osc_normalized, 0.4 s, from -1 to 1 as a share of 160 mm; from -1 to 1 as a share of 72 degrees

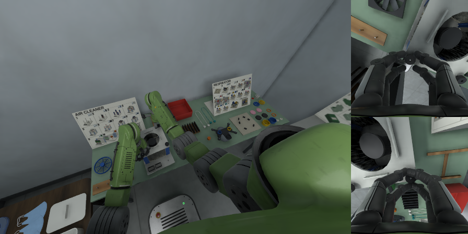R 603 -83 175, 0 0 -100, 100 -8 0, 0, tips 18 -8 146, 18 0 143, -18 7 147, -18 1 143. L 432 64 179, 1 -1 -100, 46 -89 1, 15, tips 19 16 146, 18 -15 146, -18 -15 146, -18 15 146. Base. Head -21 52. Camera 103 -24 888, 58 -22 -78, -35 -94 0

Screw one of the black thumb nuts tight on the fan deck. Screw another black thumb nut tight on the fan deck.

[0.004, -0.001, 0.001, 0.000, 0.000, 0.000, 1.00, 0.000, 0.000, 0.000, 0.000, 0.000, 0.000, 0.000, 0.000, 0.000, 0.000, 0.000, 0.000, 0.000, 0.003, 0.014, -0.003, 0.004, 0.672, 0.68, 0.000, 0.000, 0.000, 0.000, 0.000, 0.000, 0.000, 0.000, 0.000, 0.000, 0.000, 0.000, 0.000, 0.000, 0.000, 0.000, 0.000]
